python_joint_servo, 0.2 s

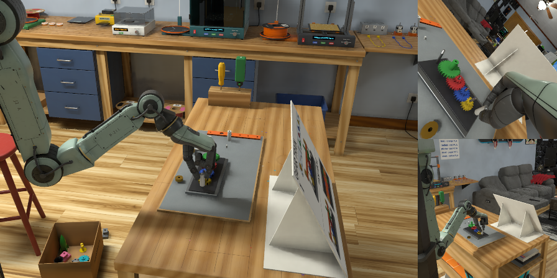R joints 19 0 124 -14 -84 3, 519 -197 79, -2 -18 -98, 87 -48 8, 1, tips 21 42 149, 22 70 150, 8 54 78, -13 51 69. Torso joints 671. Base. Camera -8 -1076 740, 47 75 -47, 85 -52 1
arm.servo_j([0.330, 0.006, 2.161, -0.253, -1.467, 0.060])
arm.gripper.move(0.001)
arm.move_thumb(0.021, 0.042, 0.149)
arm.move_index(0.022, 0.070, 0.150)
arm.move_middle(0.008, 0.054, 0.078)
arm.move_ring(-0.013, 0.051, 0.069)
torso.move(0.671)
base.move(0.000, 0.000, 0.000)

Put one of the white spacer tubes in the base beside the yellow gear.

arm.servo_j([0.331, 0.000, 2.151, -0.253, -1.451, 0.064])
arm.gripper.move(0.000)
arm.move_thumb(0.022, 0.048, 0.148)
arm.move_index(0.023, 0.064, 0.148)
